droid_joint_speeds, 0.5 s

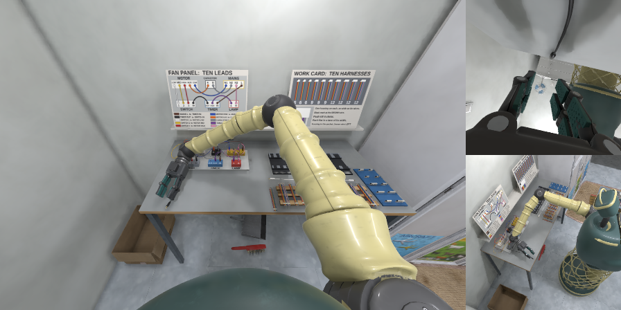R joints 101 16 52 86 2 -75 59, 615 123 70, -78 53 -33, -56 -83 -1, 40. Torso joints 581. Base. Head -18 40. Camera 131 -27 639, 73 -24 -64, -31 -95 0

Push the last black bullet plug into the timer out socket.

[-0.08, -0.04, -0.03, -0.05, -0.01, 0.00, -0.05, 0.85, 0.000, 0.000, 0.000, 0.000, 0.00, 0.00]
